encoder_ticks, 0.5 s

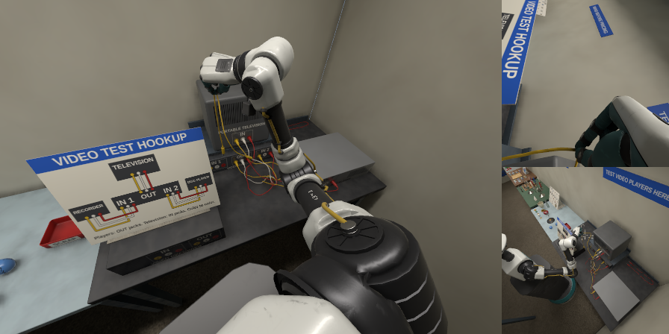R joints 45 34 127 47 -89 -26, 537 -283 461, 70 -17 -70, 56 74 37, 0, tips 13 39 123, 18 46 124, 7 45 62, -10 43 56, -22 42 51. Torso joints 367. Base. Head -38 45. Camera 67 -55 669, 53 -43 -73, -62 -79 1
2561,2437,3494,2588,1031,1747,0,13,39,123,18,46,124,7,45,62,-10,43,56,-22,42,51,367,0,0,2048,1613,2563

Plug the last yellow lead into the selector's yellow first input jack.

2603,2425,3499,2582,1034,1742,0,17,53,118,20,33,117,7,44,63,-10,44,55,-22,42,51,367,0,0,2048,1614,2563
